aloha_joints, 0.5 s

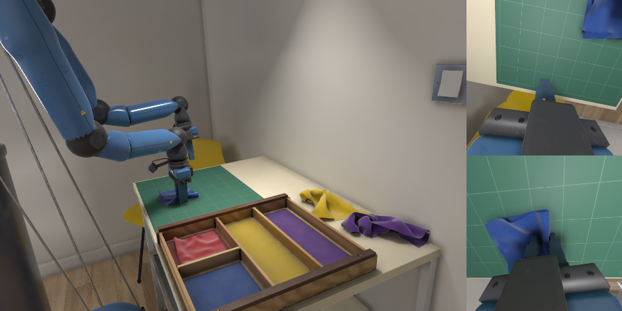R joints -32 10 73 3 -81 26, 422 15 806, -1 6 -100, 11 -99 -6, 24. L joints 7 13 81 9 -90 -97, 533 236 880, 8 -15 -99, -100 0 -8, 0. Torso joints 797. Base. Camera 195 -1021 1286, 37 88 -31, 91 -41 -7
[0.123, 0.229, 1.408, 0.159, -1.572, -1.695, 0.00, -0.567, 0.168, 1.267, 0.050, -1.410, 0.454, 0.25, 0.797, 0.000, 0.000, 0.000]

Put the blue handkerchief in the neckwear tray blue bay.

[0.123, 0.230, 1.406, 0.159, -1.572, -1.695, 0.00, -0.582, 0.175, 1.250, 0.051, -1.398, 0.467, 0.15, 0.796, 0.000, 0.000, 0.000]
